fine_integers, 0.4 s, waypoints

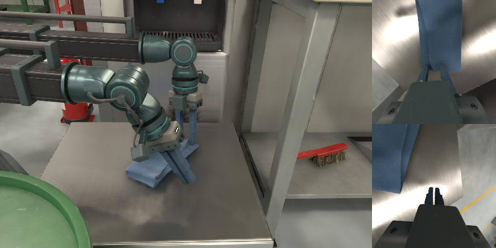R 420 -660 483, 33 -33 -88, 35 -83 44, 4. L 556 -533 458, -6 -13 -99, -20 97 -11, 27. Camera 56 -971 909, 64 57 -52, 68 -74 3
41953,-65977,48325,26415,5903,3616,400,55634,-53283,45787,2965,-30457,1882,2682

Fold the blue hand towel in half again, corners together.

41957,-65983,48303,26413,5901,3618,700,55564,-53299,45788,2963,-30529,1923,2382
